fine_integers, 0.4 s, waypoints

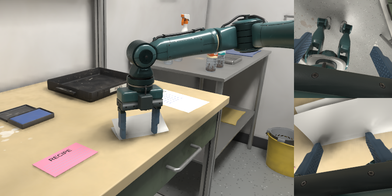R 377 -504 19, 0 0 -100, -98 -22 0, 80. L 351 -38 385, 0 0 -100, 0 -100 0, 110. Camera 499 170 356, -19 -92 -33, -98 19 4
37669,-50361,1863,24526,-19595,-24,8004,35058,-3849,38528,31404,28,12,11000

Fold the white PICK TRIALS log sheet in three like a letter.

37723,-50358,1099,24527,-19600,5,8003,35060,-3856,38517,31406,29,9,11000
